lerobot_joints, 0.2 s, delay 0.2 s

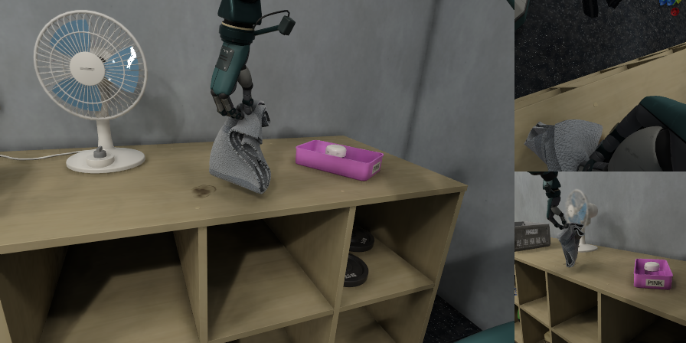R joints -15 31 71 64 -100, 657 124 885, 44 -50 -75, -20 76 -62, 0, tips 22 42 123, 16 58 125, 4 53 124. Torso joints 399. Camera 14 336 993, 88 -34 -34, -35 -94 4
{"j1.pos": -15.1, "j2.pos": 31.0, "j3.pos": 71.2, "j4.pos": 63.8, "j5.pos": -100.1, "grip.pos": 0, "thumb_x.pos": 22.0, "thumb_y.pos": 42.1, "thumb_z.pos": 123.3, "index_x.pos": 16.1, "index_y.pos": 58.1, "index_z.pos": 125.3, "middle_x.pos": 3.8, "middle_y.pos": 53.3, "middle_z.pos": 124.1, "t1.pos": 398.9}

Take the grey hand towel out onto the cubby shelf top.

{"j1.pos": -15.3, "j2.pos": 31.4, "j3.pos": 72.2, "j4.pos": 62.4, "j5.pos": -100.3, "grip.pos": 0, "thumb_x.pos": 18.9, "thumb_y.pos": 68.1, "thumb_z.pos": 110.4, "index_x.pos": 20.0, "index_y.pos": 36.6, "index_z.pos": 116.0, "middle_x.pos": 4.5, "middle_y.pos": 46.3, "middle_z.pos": 120.4, "t1.pos": 398.9}
